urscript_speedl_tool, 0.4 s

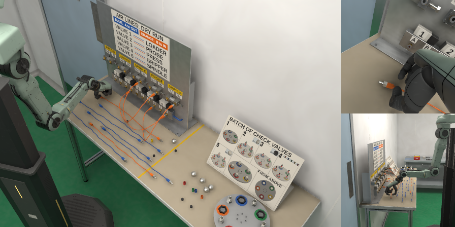R -439 1437 1631, -13 99 11, 64 0 76, 10, tips 22 36 129, 23 78 130, 8 53 90, -14 48 80. Base. Camera 1464, 0 70 71, 100 0 0

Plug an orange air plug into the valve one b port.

speedl(in_tool([0.018, 0.000, 0.028, 0.00, 0.00, 0.01]), a=5)
rq_move(233)
set_thumb([0.000, 0.000, 0.000])
set_index([0.000, 0.000, 0.000])
set_middle([0.000, 0.000, 0.000])
set_ring([0.000, 0.000, 0.000])
set_base([0.000, 0.000, 0.000])
